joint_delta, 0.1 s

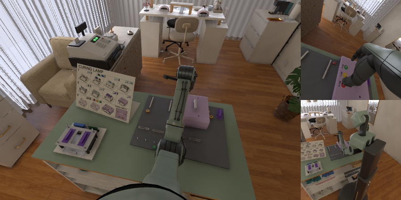R joints 26 39 88 -6 -91 9, 714 -311 173, 0 0 -100, 80 -60 0, 50, tips 20 9 149, 19 103 150, 8 53 90, -13 48 80. Torso joints 630. Base. Camera 110 -13 781, 69 -11 -72, -16 -99 0

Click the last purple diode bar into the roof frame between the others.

R556526444537539452501t500500500i500499500m500500500r500500499 B500500500
